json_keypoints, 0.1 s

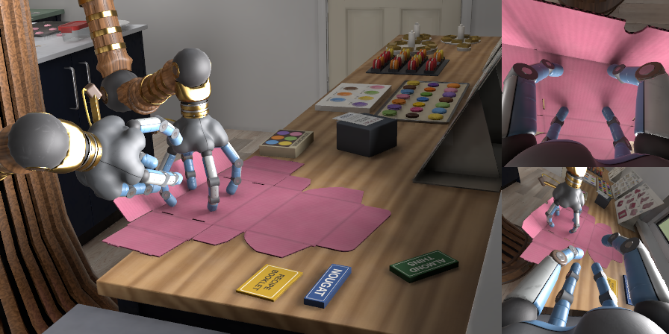R 602 -335 997, 10 89 -44, 92 -25 -31, 33, tips 0 -19 182, 56 0 186, -1 34 190, -32 3 190. L 522 -31 822, 0 0 -100, -72 70 0, 116, tips 0 68 179, 68 0 179, 0 -68 179, -68 0 179. Base. Camera 1228 -1335 1411, -38 86 -34, 92 39 -5
{"right": {"points": [590.5, -442.3, 1050.1, 577.6, -328.3, 1005.7, 626.7, -341.8, 989.2], "thumb": [0.0, -18.9, 182.4], "index": [55.9, 0.4, 186.2], "middle": [-0.8, 34.1, 189.9], "ring": [-31.8, 3.3, 189.9]}, "left": {"points": [521.3, -31.0, 942.3, 473.2, 16.5, 822.2, 570.4, -78.1, 822.4], "thumb": [0.0, 67.5, 178.6], "index": [67.9, 0.2, 179.0], "middle": [0.2, -67.7, 178.9], "ring": [-67.6, -0.2, 179.0]}, "base": [0.0, 0.0, 0.000]}

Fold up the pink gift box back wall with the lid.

{"right": {"points": [590.6, -442.3, 1050.0, 572.1, -326.9, 1007.5, 632.3, -343.4, 987.2], "thumb": [0.0, -32.9, 185.4], "index": [63.9, 0.4, 184.1], "middle": [-0.8, 34.7, 190.6], "ring": [-31.5, 3.4, 189.0]}, "left": {"points": [521.3, -31.0, 942.2, 473.0, 16.6, 822.1, 570.5, -78.2, 822.3], "thumb": [0.0, 67.5, 178.7], "index": [67.9, 0.2, 179.1], "middle": [0.1, -68.3, 178.9], "ring": [-67.4, -0.1, 179.1]}, "base": [-0.1, 0.0, 0.000]}
